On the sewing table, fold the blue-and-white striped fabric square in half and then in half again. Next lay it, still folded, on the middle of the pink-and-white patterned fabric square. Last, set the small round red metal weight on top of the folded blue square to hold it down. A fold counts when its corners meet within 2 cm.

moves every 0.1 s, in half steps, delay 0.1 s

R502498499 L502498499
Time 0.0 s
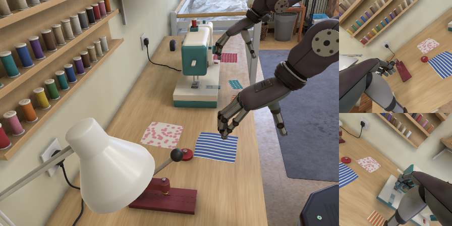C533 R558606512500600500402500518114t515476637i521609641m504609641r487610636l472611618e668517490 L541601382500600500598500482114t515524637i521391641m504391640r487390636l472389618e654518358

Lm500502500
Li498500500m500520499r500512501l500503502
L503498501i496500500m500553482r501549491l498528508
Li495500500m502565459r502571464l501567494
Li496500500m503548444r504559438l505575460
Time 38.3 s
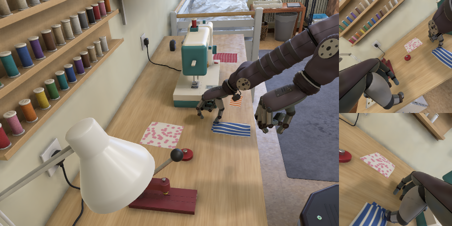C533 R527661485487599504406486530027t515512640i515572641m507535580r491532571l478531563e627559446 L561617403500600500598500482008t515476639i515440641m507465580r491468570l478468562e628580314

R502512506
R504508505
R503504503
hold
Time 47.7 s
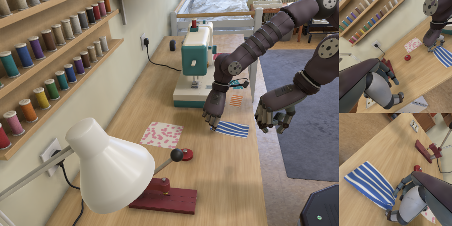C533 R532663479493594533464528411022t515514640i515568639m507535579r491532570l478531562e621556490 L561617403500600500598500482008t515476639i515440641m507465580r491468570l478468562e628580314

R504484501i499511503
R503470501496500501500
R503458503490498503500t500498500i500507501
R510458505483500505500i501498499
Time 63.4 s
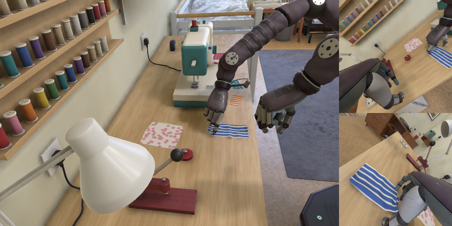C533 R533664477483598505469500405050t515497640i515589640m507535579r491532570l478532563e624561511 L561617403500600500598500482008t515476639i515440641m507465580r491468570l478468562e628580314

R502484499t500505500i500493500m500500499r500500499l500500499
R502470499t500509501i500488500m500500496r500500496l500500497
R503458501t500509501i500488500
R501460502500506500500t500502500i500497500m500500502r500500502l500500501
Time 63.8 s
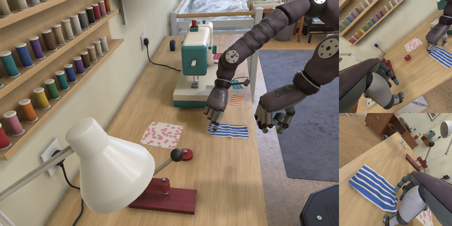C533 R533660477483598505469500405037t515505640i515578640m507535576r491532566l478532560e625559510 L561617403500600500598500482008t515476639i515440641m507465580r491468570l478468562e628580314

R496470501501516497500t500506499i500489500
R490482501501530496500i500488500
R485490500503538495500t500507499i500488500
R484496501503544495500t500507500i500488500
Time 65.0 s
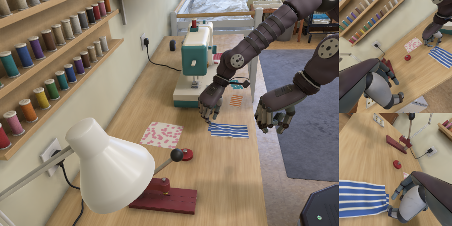C533 R528658478494599513429505430006t515525639i515556640m506535579r492532570l478531562e625552494 L561617403500600500598500482008t515476639i515440641m507465580r491468570l478468562e628580314

Rt500501500i500498500m500499500l500501500
R501500496500498500500t500503500i500499500m499500500
R497504484500496500500t500503499i500497499m500500499r500500499l500500499
R494508481t500502500i499500500m500501500r500500499l500499500
R496514487t500503499i500497499
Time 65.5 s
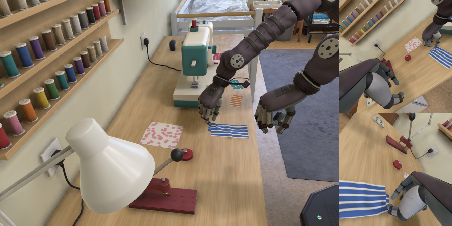C533 R528658476494599513430505429002t515528639i515555640m507535579r491532570l478532562e624553493 L561617403500600500598500482008t515476639i515440641m507465580r491468570l478468562e628580314

R499516496t500506499i501493498m500500497r500501497l500500497
R502520499t499499500i500501500m500500501r500500501l500500501
R503520501t500498501l500500501
R503518501m500500502
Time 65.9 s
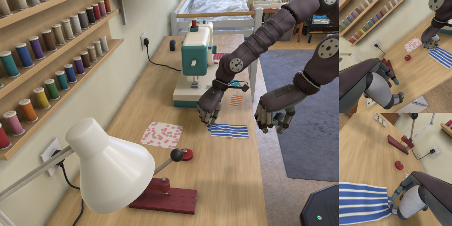C533 R527662475494599513430505429000t515530639i516553639m507535579r491532569l478532562e623555493 L561617403500600500598500482008t515476639i515440641m507465580r491468570l478468562e628580314

R503514501i500501501
R502510499
R502506499
hold
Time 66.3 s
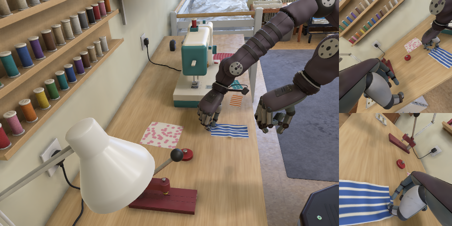C533 R527664475493599513430505429002t515528640i515555640m507535580r491532570l478531563e622556493 L561617403500600500598500482008t515476639i515440641m507465580r491468570l478468562e628580314

R503504503t500497500i500505500
R506504504
R508502506t500494500i499509501
R509502508i499510501
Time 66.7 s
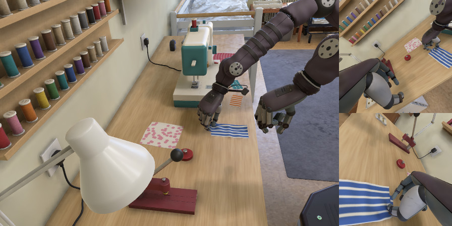C533 R527664475493599513430505429006t515525640i516557639m507535580r491532570l478531563e622556494 L561617403500600500598500482008t515476639i515440641m507465580r491468570l478468562e628580314

R509502508t500494500i499513501
R509502508i499512501
R509502508t500494500i500514502
R509502508t500496500i500511502
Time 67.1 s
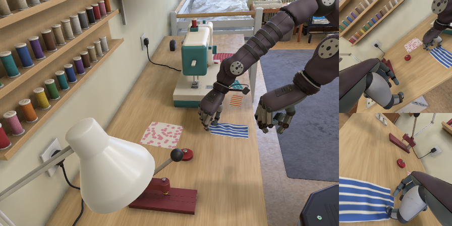C533 R528664476493599513430505429017t515519640i515567639m507535580r491532570l478531563e623555495 L561617403500600500598500482008t515476639i515440641m507465580r491468570l478468562e628580314

R509502508t500494500i500513502
R509504508t500496500
R509504508t500494500i500514501
R509504508t500496500
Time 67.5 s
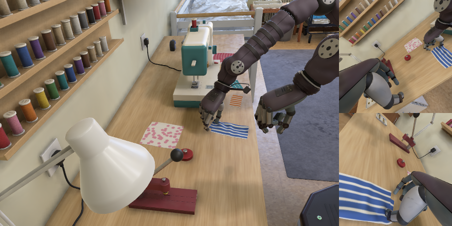C533 R529664477493599513430504429027t515513640i515575640m507535580r491532570l478531563e623555496 L561617403500600500598500482008t515476639i515440641m507465580r491468570l478468562e628580314

R508504506
Ri499506501
Ri499504501
Ri499502501
Ri500501502
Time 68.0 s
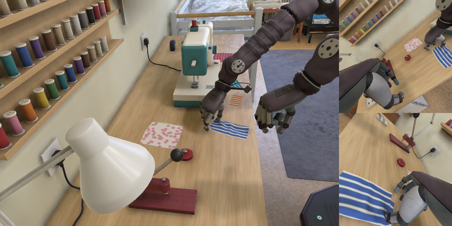C533 R530664478493599513430504429032t515510639i514579640m507535580r491532570l478531563e624554497 L561617403500600500598500482008t515476639i515440641m507465580r491468570l478468562e628580314

Ri500500502
Ri500500501
Ri500499501
R505504503
R505494503i501498500
R505480503t500506500i500491499
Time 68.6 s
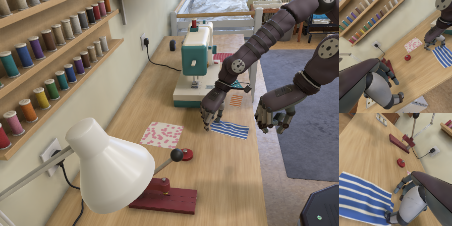C533 R530663478493599513430504429031t515510640i515578642m507535580r491532570l478531563e624554497 L561617403500600500598500482008t515476639i515440641m507465580r491468570l478468562e628580314

R503466501t500509500i500485499
R503458501504500499500t500509500i500486499
R501468504506506494500i500487500
R500480506512514486500t500503500i500494500
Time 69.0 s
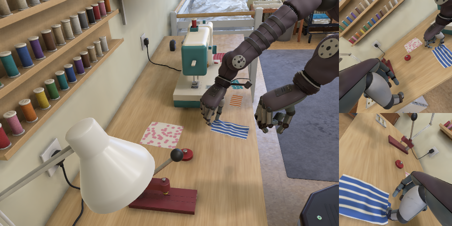C533 R530658478495599515430507429014t515519640i515561641m507535580r491532570l478531563e626551495 L561617403500600500598500482008t515476639i515440641m507465580r491468570l478468562e628580314

R498490507517520480500t500508500i500495500
R499496509520524477500t500502500i501496499r500500499
R499502511522526476500i500498500r500500499
R497506511520526477500t500501500i500498500r499500500
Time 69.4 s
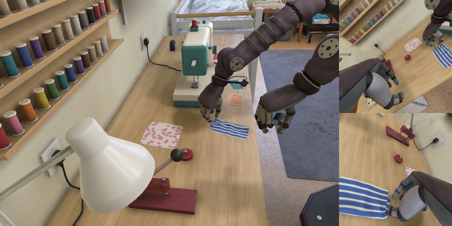C533 R531657480510596524423523441007t515523640i515556640m507535580r491532570l478531563e623552482 L561617403500600500598500482008t515476639i515440641m507465580r491468570l478468562e628580314

R497510509519522479500t500506499i500496498m500500499r500500499l500500499
R498510507514518485500t500505500i500500499m499500500r500500501l500501500
R501506504510510491500t500502499i500498499r501500500l500500499
Rt500500501i500502501m500500501r500500501l500500501
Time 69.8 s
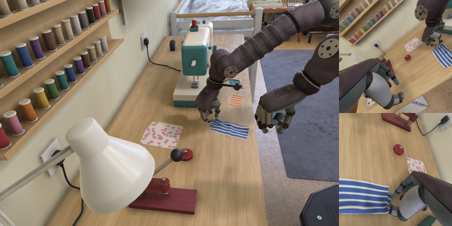C533 R531659482523592531420536453002t515528639i515554640m506535579r491532570l478532562e620558475 L561617403500600500598500482008t515476639i515440641m507465580r491468570l478468562e628580314

Rt500502500i500499500l500499500
Rt500506499i500496499m500500497r500501497l500500498
Rt500501500i500501501m500501500r500501500l499500500
R501502502m500500501r500500501l500500501
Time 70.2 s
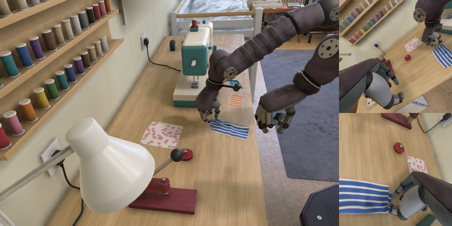C533 R531659482524592532420537453000t515531639i515552640m507535578r491533568l478532561e620559474 L561617403500600500598500482008t515476639i515440641m507465580r491468570l478468562e628580314

R501512502t500497501
R499520503
R501524502
R501520502
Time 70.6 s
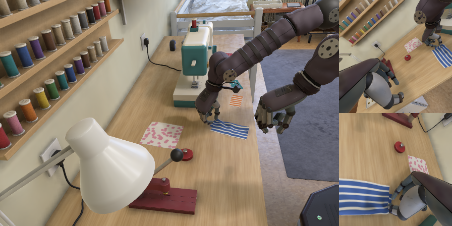C533 R530662482524592532420537453002t515528640i516555641m507535580r491532570l478531563e619560474 L561617403500600500598500482008t515476639i515440641m507465580r491468570l478468562e628580314

R503514501
R503510501
Ri499501500
R505506503497500503500
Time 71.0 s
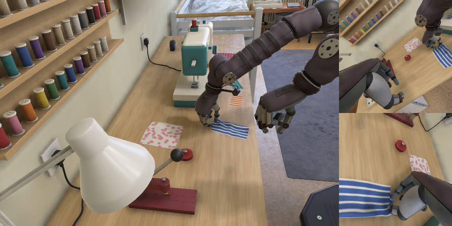C533 R530664482524592532420537453001t515528640i516553640m507535580r491532570l478531563e618561474 L561617403500600500598500482008t515476639i515440641m507465580r491468570l478468562e628580314

R508504506492498513500i499503501
R511504507485496524500
R511504509480494529500i499505502
R511506509479494532500i499506502
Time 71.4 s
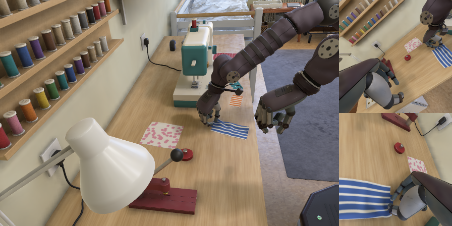C533 R530664482512596525417524449000t515528640i515552639m507535580r491532570l478531563e621556479 L561617403500600500598500482008t515476639i515440641m507465580r491468570l478468562e628580314

R511506509478494530500
R511506507481496527500i499507503
R508506506486496521500i499508503
R508506504490498514500t500497500i499512503
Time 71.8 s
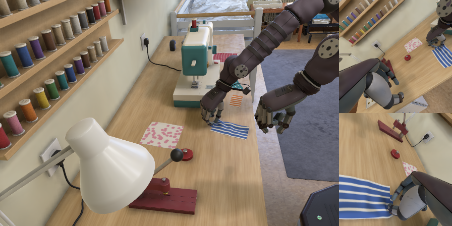C533 R531664482495599514417504445001t515528640i515553640m507535580r491532570l478531563e625551491 L561617403500600500598500482008t515476639i515440641m507465580r491468570l478468562e628580314

R508506506t500496500i499513503
R508506506497500503500t500493500i499514502
R510506505t500492500i499513502
R510508505t500493500
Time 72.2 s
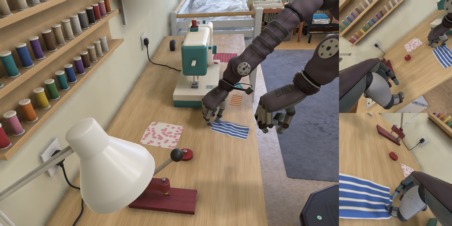C533 R531664483492599512417499445011t515523639i515563641m507535580r491532570l478531563e626550495 L561617403500600500598500482008t515476639i515440641m507465580r491468570l478468562e628580314

Rt500495500
Ri500507501
Rt501499500i500506501
Ri500505501
Ri500501500
